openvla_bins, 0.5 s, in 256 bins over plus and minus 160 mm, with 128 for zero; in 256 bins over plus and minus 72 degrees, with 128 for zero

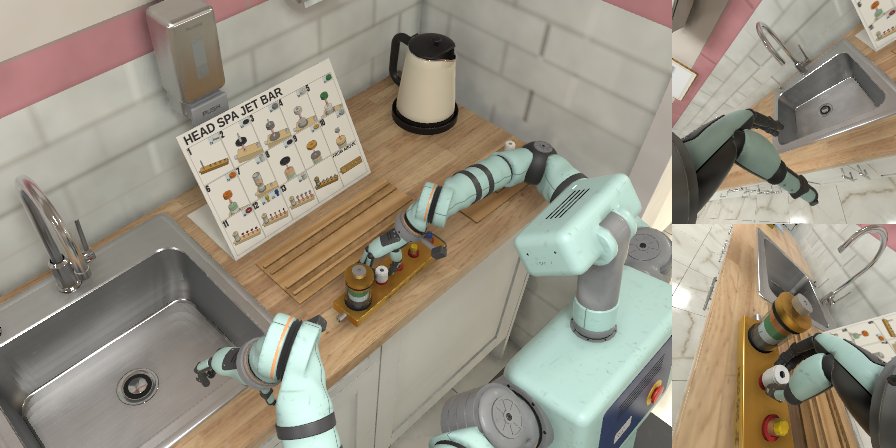R 94 99 1360, 1 68 73, -100 7 -5, 22, tips 13 22 104, 20 56 105, 6 56 105. L -139 234 940, 0 68 73, 93 28 -26, 81, tips 13 10 103, 18 -89 104, 3 -90 105. Base. Camera 1118, -1 -68 -73

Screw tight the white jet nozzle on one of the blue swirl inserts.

128 128 128 128 178 182 11 128 133 127 128 124 127 128 125 127 128 128 128 128 128 128 255 128 128 128 128 128 128 128 128 128 128 128 128
